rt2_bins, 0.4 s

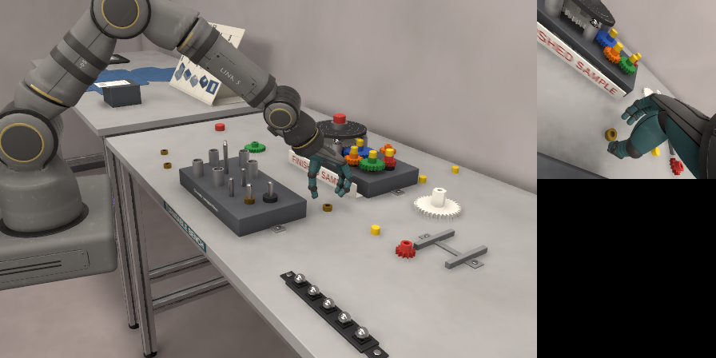R 599 -42 42, 0 0 -100, 100 0 0, 41, tips 13 13 105, 18 65 105, 3 66 105. Base. Camera 205 -860 457, 28 87 -40, 95 -31 0

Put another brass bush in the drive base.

0 130 127 113 127 126 128 126 128 128 128 128 128 128 128 128 128 128 128 128
